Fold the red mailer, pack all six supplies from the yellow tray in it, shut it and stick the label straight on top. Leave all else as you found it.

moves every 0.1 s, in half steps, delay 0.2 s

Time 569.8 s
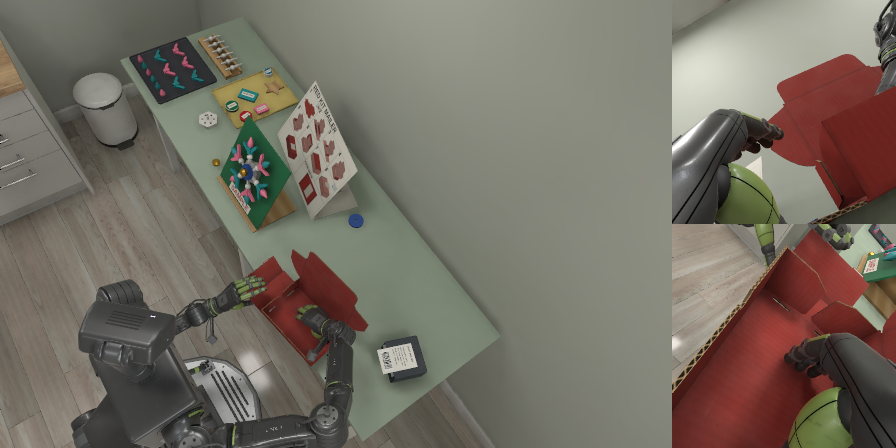C562 R515895359499600503430498572096t516492623i522606624m504606625r487607622l472605602e525814277 L472886384592523533478597492096t516513622i521394624m504394625r487393622l473399604e359894330

L500478503500504497500e485504528
R502522496492502496500 L502476503500508500500t498496501e482504537
L504478502500512500500t498495501
L507480500500516500500t498495501
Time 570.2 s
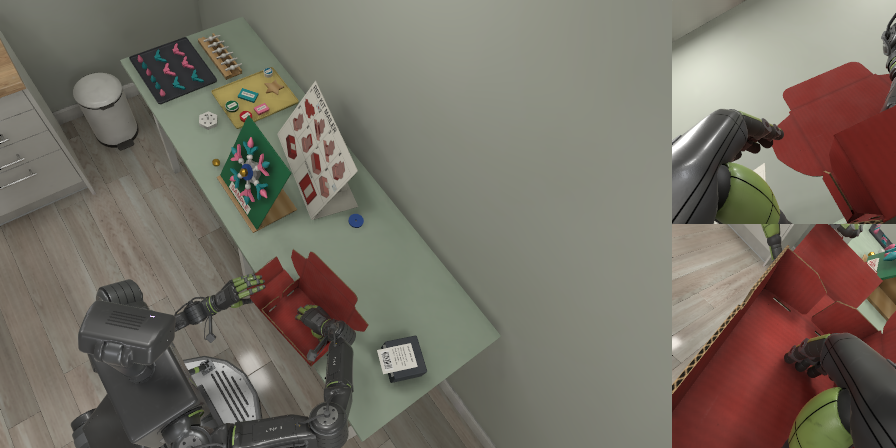C562 R515895359499600503430498571096t516492623i522606624m504606625r487607622l472605602e525814277 L471882384593521532481598493096t516515622i521394624m504394625r487393622l473399604e357894334

Rm499492503 L510480500500520503500t498495501
L511480502500524503500
L514482502500528503500t499495501
L517484503500528503500
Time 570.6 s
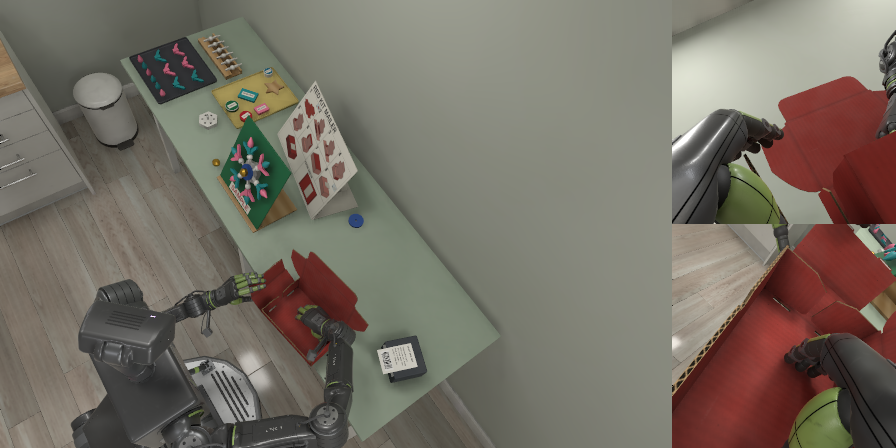C562 R515895359499600503430498572096t515492623i522606624m504606625r487607622l472605602e525814277 L472878384595521521479598495096t515513622i521394624m504394625r487393622l473399604e353895346

L517488503500522503500t501496501
L512492504500514503500
Lt501497500
Lt501498500
